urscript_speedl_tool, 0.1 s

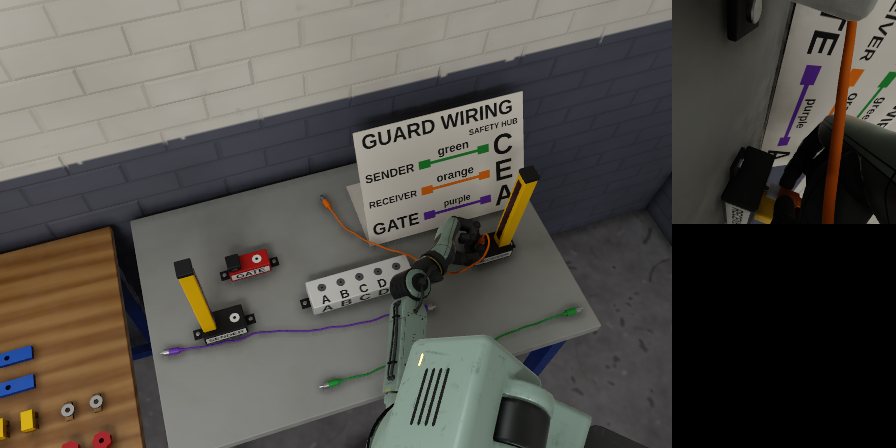R 342 1318 770, 94 31 16, -14 -8 99, 0, tips 21 41 129, 25 67 132, 8 54 76, -14 52 67. Base. Camera 1376, -1 85 53, 100 1 0

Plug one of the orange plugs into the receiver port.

speedl(in_tool([0.016, -0.004, 0.007, 0.00, 0.00, 0.00]), a=5)
rq_move(255)
set_thumb([0.000, 0.000, 0.000])
set_index([0.000, 0.000, 0.000])
set_middle([0.000, 0.000, 0.000])
set_ring([0.000, 0.000, 0.000])
set_base([0.000, 0.000, 0.00])
